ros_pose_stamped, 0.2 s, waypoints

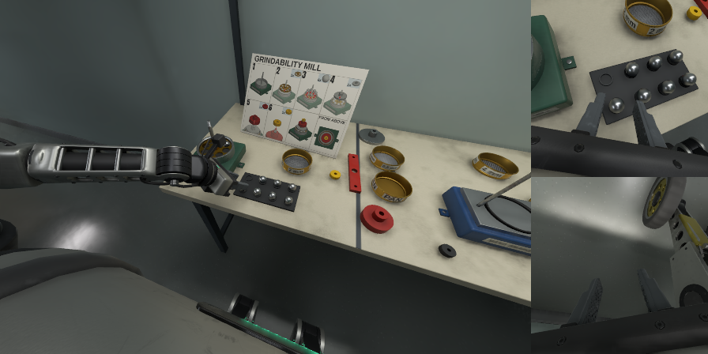R 94 -328 488, 18 11 -98, -50 87 0, 50. L 405 211 859, 55 -32 -77, -50 -86 0, 40. Base. Camera 113 25 1272, 61 21 -76, 33 -94 0
right_pose: {position: {x: 0.0942, y: -0.3280, z: 0.4879}, orientation: {x: -0.258, y: 0.961, z: 0.028, w: 0.101}}
right_gripper: {position: 0.0501}
left_pose: {position: {x: 0.4047, y: 0.2107, z: 0.8594}, orientation: {x: 0.908, y: -0.245, z: 0.329, w: 0.090}}
left_gripper: {position: 0.0398}
base: {forward: 0.0000, left: 0.0000, turn_left: 0.000}

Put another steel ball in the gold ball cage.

left_pose: {position: {x: 0.4101, y: 0.2073, z: 0.8464}, orientation: {x: 0.908, y: -0.244, z: 0.329, w: 0.090}}
